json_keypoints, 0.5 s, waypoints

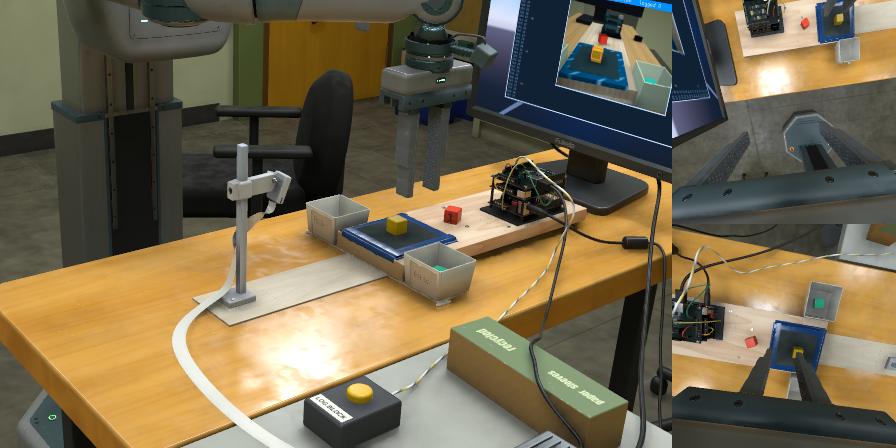R 750 23 101, 0 0 -100, 3 -100 0, 40. L 480 206 268, 0 0 -100, 0 -100 0, 128. Camera 1630 -854 544, -71 59 -38, 62 78 5
{"right": {"points": [749.9, 23.7, 221.4, 749.0, 53.7, 101.3, 750.7, -6.8, 101.4]}, "left": {"points": [480.7, 206.3, 388.2, 480.6, 132.2, 268.2, 480.3, 280.2, 268.1]}}

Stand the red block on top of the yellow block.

{"right": {"points": [751.0, 80.5, 211.3, 738.4, 109.9, 91.3, 764.0, 51.0, 91.3]}, "left": {"points": [480.5, 206.2, 388.2, 480.5, 132.2, 268.2, 480.3, 280.2, 268.2]}}
